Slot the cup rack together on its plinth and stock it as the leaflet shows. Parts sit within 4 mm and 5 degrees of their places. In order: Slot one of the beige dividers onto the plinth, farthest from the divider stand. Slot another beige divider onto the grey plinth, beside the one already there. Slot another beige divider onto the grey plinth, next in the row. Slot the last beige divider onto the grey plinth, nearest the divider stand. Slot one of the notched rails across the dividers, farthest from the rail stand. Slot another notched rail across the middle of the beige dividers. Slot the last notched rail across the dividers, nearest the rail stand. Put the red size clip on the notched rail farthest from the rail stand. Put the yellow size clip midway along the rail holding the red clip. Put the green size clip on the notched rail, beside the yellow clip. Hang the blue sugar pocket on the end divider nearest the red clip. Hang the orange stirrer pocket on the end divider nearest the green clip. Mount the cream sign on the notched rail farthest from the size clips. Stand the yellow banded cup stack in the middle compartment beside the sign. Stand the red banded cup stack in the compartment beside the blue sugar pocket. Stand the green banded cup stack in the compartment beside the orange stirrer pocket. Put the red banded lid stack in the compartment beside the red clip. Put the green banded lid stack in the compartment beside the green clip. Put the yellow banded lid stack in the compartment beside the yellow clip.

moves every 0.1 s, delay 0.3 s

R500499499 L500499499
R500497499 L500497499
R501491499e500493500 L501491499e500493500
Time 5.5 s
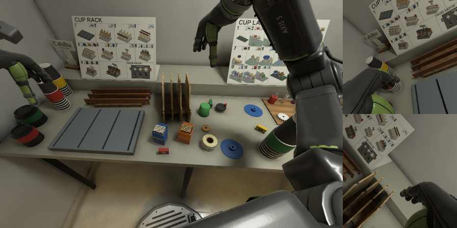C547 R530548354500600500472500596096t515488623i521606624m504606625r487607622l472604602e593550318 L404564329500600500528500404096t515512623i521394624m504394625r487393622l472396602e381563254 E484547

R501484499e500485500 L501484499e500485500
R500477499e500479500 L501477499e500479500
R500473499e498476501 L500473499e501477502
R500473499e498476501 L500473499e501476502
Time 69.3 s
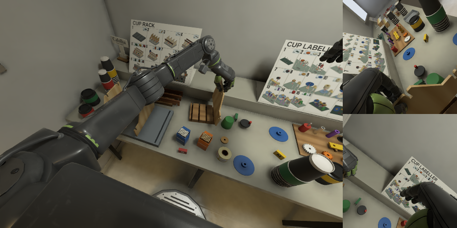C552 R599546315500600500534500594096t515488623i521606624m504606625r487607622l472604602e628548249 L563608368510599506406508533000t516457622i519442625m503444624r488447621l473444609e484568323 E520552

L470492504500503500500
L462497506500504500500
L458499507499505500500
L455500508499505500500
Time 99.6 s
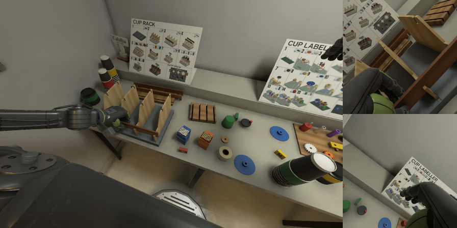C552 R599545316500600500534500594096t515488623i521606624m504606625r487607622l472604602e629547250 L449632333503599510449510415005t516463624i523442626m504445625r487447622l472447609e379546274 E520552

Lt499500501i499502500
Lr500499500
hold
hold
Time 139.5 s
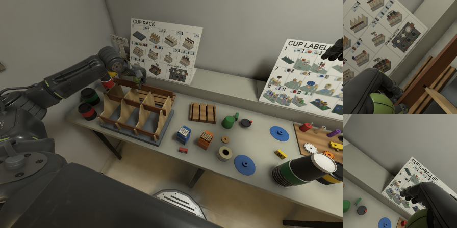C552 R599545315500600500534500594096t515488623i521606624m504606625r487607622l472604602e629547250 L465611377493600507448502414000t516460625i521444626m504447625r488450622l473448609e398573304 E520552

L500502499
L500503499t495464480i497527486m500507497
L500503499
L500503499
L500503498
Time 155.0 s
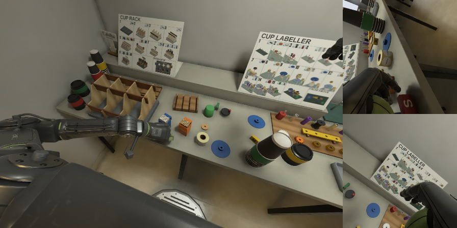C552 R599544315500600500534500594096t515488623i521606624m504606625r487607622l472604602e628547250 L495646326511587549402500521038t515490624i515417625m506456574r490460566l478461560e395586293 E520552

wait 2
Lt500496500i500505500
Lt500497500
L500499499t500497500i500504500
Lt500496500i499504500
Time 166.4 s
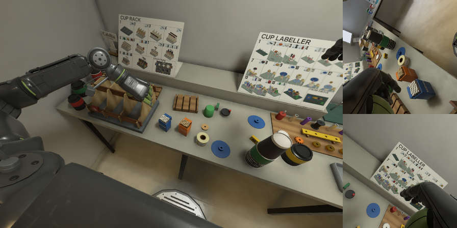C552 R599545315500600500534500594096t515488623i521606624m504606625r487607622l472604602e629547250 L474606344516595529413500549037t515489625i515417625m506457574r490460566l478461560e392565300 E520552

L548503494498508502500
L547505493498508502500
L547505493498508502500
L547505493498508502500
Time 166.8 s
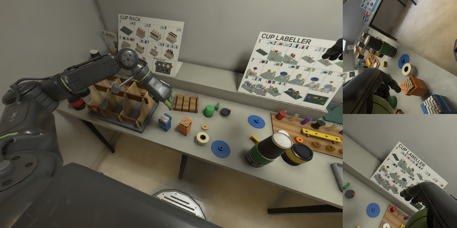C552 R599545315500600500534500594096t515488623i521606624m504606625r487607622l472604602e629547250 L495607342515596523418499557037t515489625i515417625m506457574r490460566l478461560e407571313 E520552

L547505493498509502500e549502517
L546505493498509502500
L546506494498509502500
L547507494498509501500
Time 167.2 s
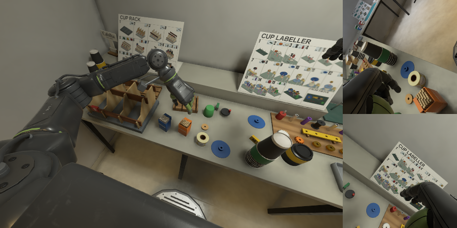C552 R599545315500600500534500594096t515488623i521606624m504606625r487607622l472604602e628547249 L515609339514597518425499566037t515489625i515417625m506457574r490460566l478461560e427575323 E520552

L545506494498508501500
L542504495499507502500
L536503495499507501500
L529503495499506501500
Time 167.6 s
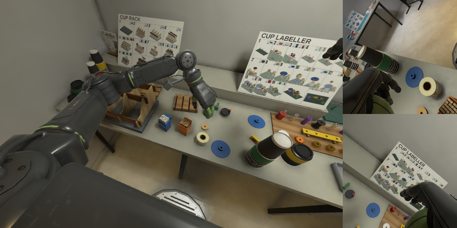C552 R599544315500600500534500594096t515488623i521606624m504606625r487607622l472604602e628547250 L536612337513598512435499576037t515489625i515417625m506457574r490460566l478461560e450575328 E520552

L520503497
L513501498500502500500
L506500499
hold
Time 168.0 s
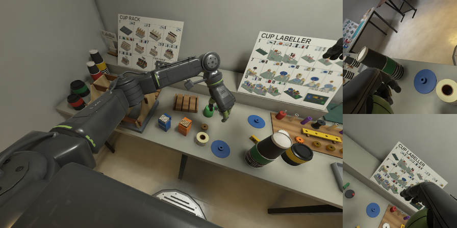C552 R599544315500600500534500594096t515488623i521606624m504606625r487607622l472604602e628547249 L554615335511599507444500583037t515489625i515417625m506457574r490460566l478461560e469574326 E520552

hold
hold
hold
hold
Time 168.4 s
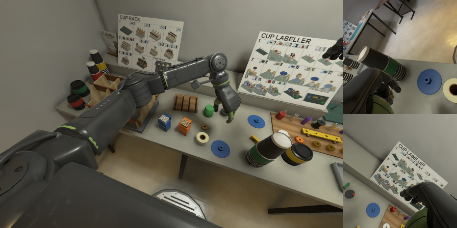C552 R599544315500600500534500594096t515488623i521606624m504606625r487607622l472604602e628547250 L558616334511599507446500584037t515489625i515417625m506457574r490460566l478461560e474574325 E520552

L497500500e499497501
hold
hold
hold
B501497500
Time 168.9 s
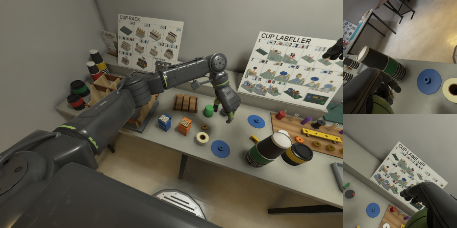C552 R599544315500600500534500594096t515488623i521606624m504606625r487607622l472604602e628547250 L558616335511599507446500584037t515489625i515417625m506457574r490460566l478461560e474574326 E520552

B503488500
B507475501
B511463501
B513454501
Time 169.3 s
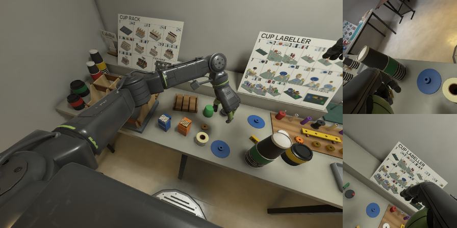C552 R599544315500600500534500594096t515488623i521606624m504606625r487607622l472604602e628547249 L558616335512599507446500584037t515489625i515417625m506457574r490460566l478461560e474573326 E520552

B514450500
B514451501
B512457501
B509467501
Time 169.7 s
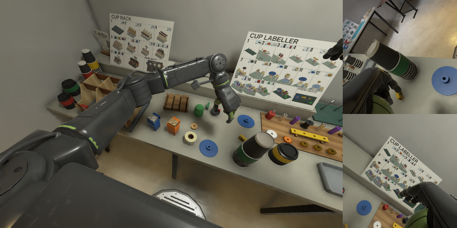C552 R600544315500600500534500594096t515488623i521606624m504606625r487607622l472604602e629547249 L559616335512599507446500584037t515489625i515417625m506457574r490460566l478461560e476573325 E520552

B506481500
hold
hold
hold
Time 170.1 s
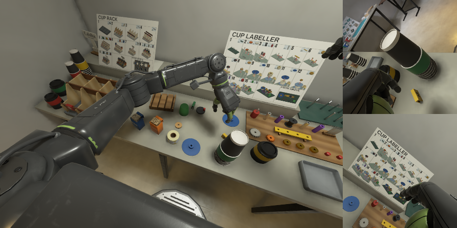C552 R598545315500600500534500594096t515488623i521606624m504606625r487607622l472604602e624547250 L556616335511599507446500584037t515489625i515417625m506457574r490460566l478461560e470573326 E520552

hold
hold
hold
hold
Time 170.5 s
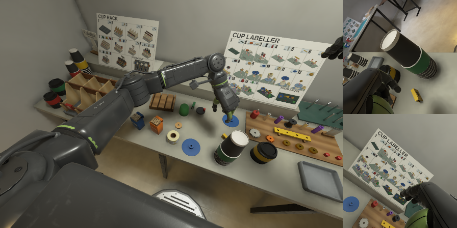C552 R598544315501600500534500594096t515488623i521606624m504606625r487607622l472604602e629546250 L558616335512599507446500584037t515489625i515417625m506457574r490460566l478461560e474573326 E520552

hold
hold
hold
L501501498
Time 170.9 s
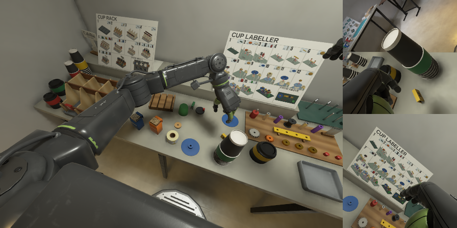C552 R599545315500600500534500594096t515488623i521606624m504606625r487607622l472604602e627547249 L558616335511599507446500584037t515489625i515417625m506457574r490460566l478461560e473573326 E520552

L503504497
L505508494
L507512492
L510517489
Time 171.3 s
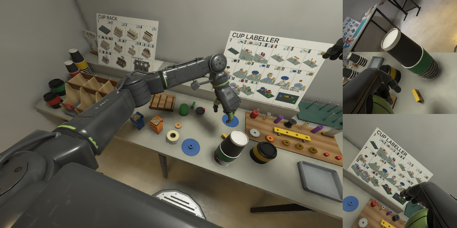C552 R599544315500600500534500594096t515488623i521606624m504606625r487607622l472604602e628547250 L558616334511599507446500584037t515489625i515417625m506457574r490460566l478461560e474573326 E520552

L514521488
L515523486
R499499499 L514523486
L511523488
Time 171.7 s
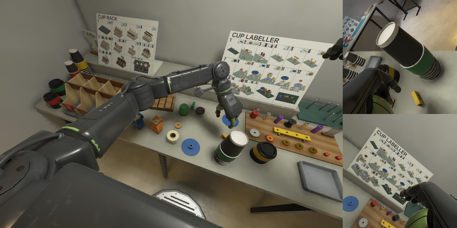C552 R599544315500600500534500594096t515488623i521606624m504606625r487607622l472604602e628547250 L562623331511599507446500584037t515489625i515417625m506457574r490460566l478461560e477576324 E520552

L508521491
L505519494
L504516495e508501496
L502512497
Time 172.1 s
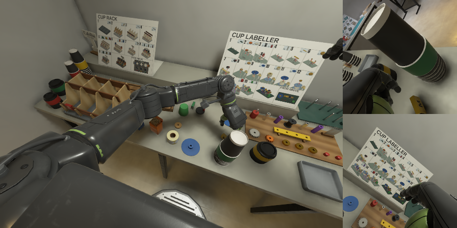C552 R599544315500600500534500594096t515488623i521606624m504606625r487607622l472604602e628547250 L568633326511599507446500584037t515489625i515417625m506457574r490460566l478461560e482581320 E520552

L500507499
L499503498e502498500
hold
hold
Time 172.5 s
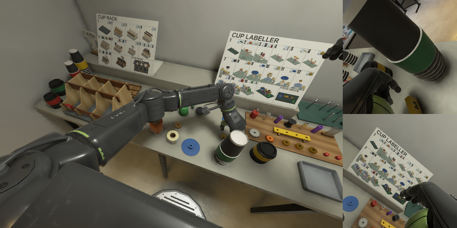C552 R599544315500600500534500594096t515488623i521606624m504606625r487607622l472604602e628547250 L570640325511599507446500584037t515489625i515417625m506457574r490460566l478461560e485583318 E520552

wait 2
L499501500
L499504499
L499507499e504499499
L499509499
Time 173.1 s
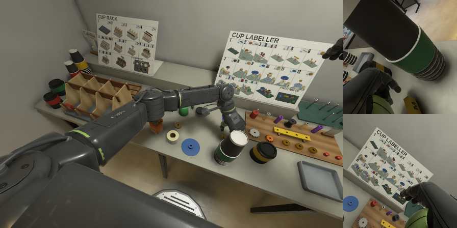C552 R599544315500600500534500594096t515488623i521606624m504606625r487607622l472604602e628547250 L570641324511599507446500584037t515489625i515417625m506457574r490460566l478461560e485582318 E520552

L499508499
L499506499
hold
L498500499
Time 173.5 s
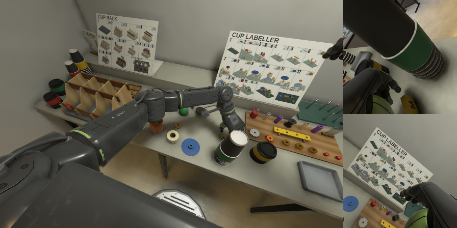C552 R599544315500600500534500594096t515488623i521606624m504606625r487607622l472604602e628547250 L571644324511599507446500584037t515489625i515417625m506457574r490460566l478461560e486582318 E520552

hold
hold
Lt500494500i500505500
hold
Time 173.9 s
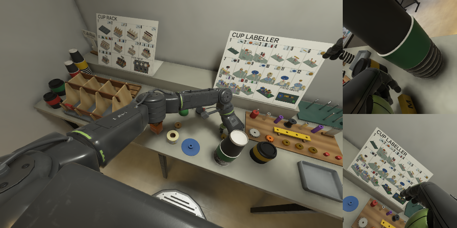C552 R599544315500600500534500594096t515488623i521606624m504606625r487607622l472604602e628547250 L571646324511599507446500584037t515489625i515417625m506457574r490460566l478461560e487583317 E520552

Li500505500
Lt500496500i500505500
Lt500497500i500505500
Lt500496500i500505500
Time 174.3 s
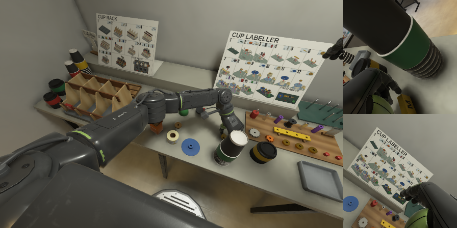C552 R599544315500600500534500594096t515488623i521606624m504606625r487607622l472604602e628547250 L570646324511599507446500584030t515484625i515422625m506457574r490460566l478461560e486583317 E520552

Lt500496500i500505500
Lt500495500i500505500
Lt500498499i500502499
Lt501493499i501506499m500500499r500500498l501500498
Lt501489498i501510498m500500497r500500497
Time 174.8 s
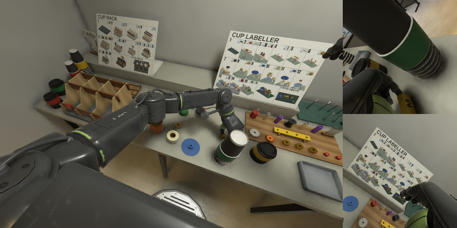C552 R599544315500600500534500594096t515488623i521606624m504606625r487607622l472604602e628547250 L570646324511599507446500584023t515480625i515427626m506457574r490460566l478461560e486583317 E520552

Lt501488498i501511498l501500497
Lt501488498i501512498m500500497r500500497l501500497
Lm500500497r500500497
Lm500500497r500500497l500500497
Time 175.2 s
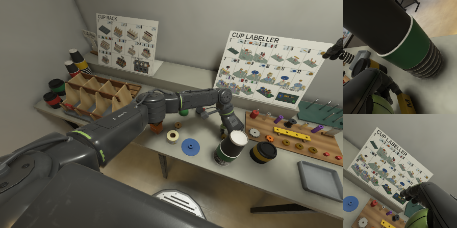C552 R599544315500600500534500594096t515488623i521606624m504606625r487607622l472604602e628547250 L570646324511599507446500584021t515479624i516428625m506457572r490460564l479461558e486583317 E520552

Lm500500497r500500497
hold
Lm500500497r500499497l500499498
L499495499
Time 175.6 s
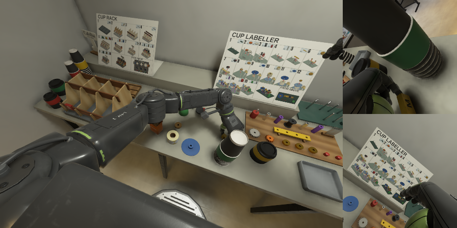C552 R599544315500600500534500594096t515488623i521606624m504606625r487607622l472604602e628547250 L570646324511599507446500584021t515479625i515429625m506457568r490460561l479461555e486583317 E520552

L498491500m500500497
L498485501
L498479502m500499498r499499499l500499499
L497472502e496484508
L494468503
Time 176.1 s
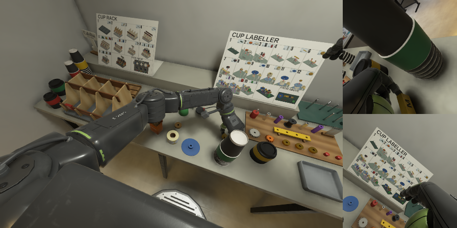C552 R599544315500600500534500594096t515488623i521606624m504606625r487607622l472604602e628547250 L570644324511599507446500584021t515479625i515429625m506457565r491459557l479460552e486583318 E520552

L491467503m500499499r500498499l500499499
L489469503
L484472504500499500500
L477474505500498500500
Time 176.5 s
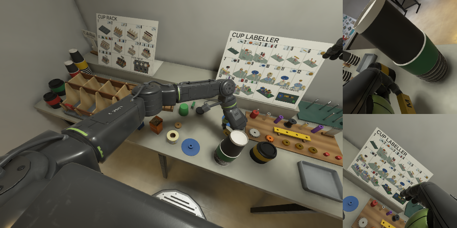C552 R599544315500600500534500594096t515488623i521606624m504606625r487607622l472604602e628547250 L569634326511599508446500584021t515479625i515429625m506456563r490459557l478459552e483577321 E520552

L466480505500496499500t500489498i501511498
L458484505500495499500t500493499i501507499m500500501e454494512
L453488505500495500500t500494499i501506499m500500502r500500501l501500501
L452490504500495500500t500493499i500507499
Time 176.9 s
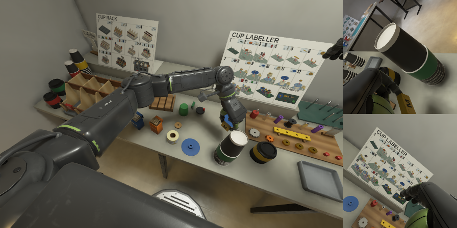C552 R599544315500600500534500594096t515488623i521606624m504606625r487607622l472604602e628547250 L564623327511599508445500584022t515479625i515429625m506455562r490457556l478458551e475572326 E520552

L453491504500494499500t500492498i500509498
L453493505500494500500t501490498i501510498e452496497
L453493505500495500500t501489498i502511498m500500499r500500499
L453492504500495500500t501488498i502512498l500500499
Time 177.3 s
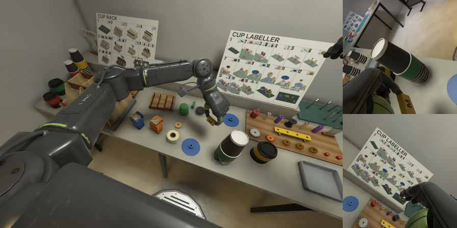C552 R599544315500600500534500594096t515488623i521606624m504606625r487607622l472604602e628546250 L544616330512599510438500579022t515479625i515428626m506455564r490457557l479458551e454570329 E520552

L453492503500494500500
L453493504500494500500t501489498i501510498
L452495504500494500500t501488498i501511497e457492483
L451496503499494500500t501490498i501510498
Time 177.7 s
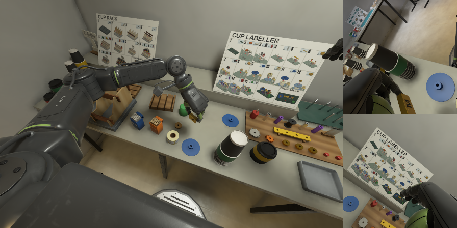C552 R599545315500600500534500594096t515488623i521606624m504606625r487607622l472604602e628547249 L525614332512599511432500573022t515479624i516429626m506455563r490457556l479458551e433569326 E520552

L452496504499493500500t500491498i500508498
L452498505499493501500t500492499i500507499
L452499504500493501500t501491498i501508498
L453500503499493500500t501495499i501505499m500500501r499500501l500500501
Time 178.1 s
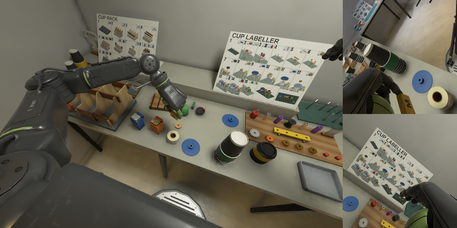C552 R599545315500600500534500594096t515488623i521606624m504606625r487607622l472604602e628547249 L507612333511599512426500567022t515479624i516429625m506455563r490457556l478458551e414567319 E520552

L453500502499493500500m500501502r500500502l500501502
L453500502499492501500r500501502
L453501502499492501500m500501502r500501502l501501502
L454501503499492501500
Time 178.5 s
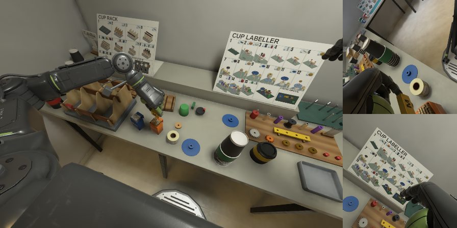C552 R599545315500600500534500594096t515488623i521606624m504606625r487607622l472604602e629547249 L484611335510599513419501558022t515479624i515428625m506455563r490457556l478458551e398564307 E520552

L454502503499492501500
L453501504499493501500
L452501505499493501500
L453501505499494501500
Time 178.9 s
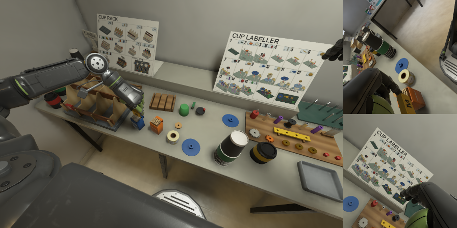C552 R599545315500600500534500594096t515488623i521606624m504606625r487607622l472604602e629547249 L464612337508599512412501548022t515479624i515428625m506456566r490458559l479459553e387559294 E520552

L454502506499495500500
L455503508499496500500
L455503509500497501500
L455501510500498501500
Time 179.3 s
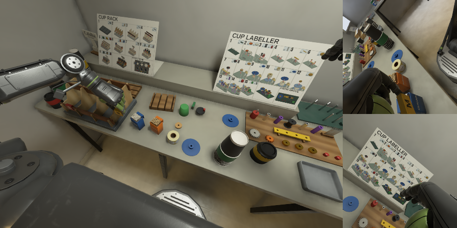C552 R599545315500600500534500594096t515488623i521606624m504606625r487607622l472604602e629547250 L443613339506599512408501539022t515479624i515428625m506456566r490458559l479459554e382554283 E520552

L456500511
L456500513t500494499i500506499m500500501
L456502514t500493499i501507499
L456503514t500491499i501508499m500499499r500499499l500500499
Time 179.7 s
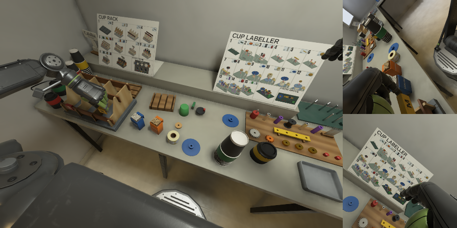C552 R599545315500600500534500594096t515488623i521606624m504606625r487607622l472604602e629547250 L424615343506599511406501534022t515479624i515428625m506456566r490458559l479459554e380552280 E520552

L460502513i501510498m500499498r500499498l500499498
L466501510t501489499i501511498m500500497
L474504508t501488498i501512497m500500498r500499498
L482508506
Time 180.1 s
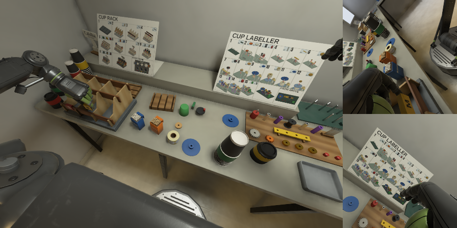C552 R599545315500600500534500594096t515488623i521606624m504606625r487607622l472604602e629547250 L404616349506599511406502534022t515479624i516429625m506456566r490458559l479459553e382554283 E520552

L491512503m500499499l500500499
L497515500t500492499i501507499
L500513499t500495499i500504499m500500501l500500501
L501509500m500501502r500501502
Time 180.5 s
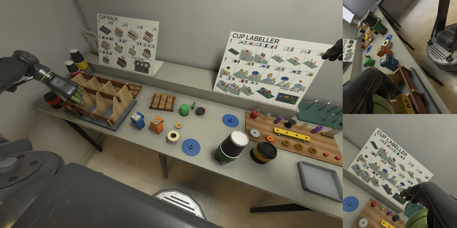C552 R599545315500600500534500594096t515488623i521606624m504606625r487607622l472604602e629547249 L392618353506599511406502534021t515478625i515429625m506455564r490457557l478459552e385558289 E520552

Lm500501503l501501502
Lr500501502
hold
hold
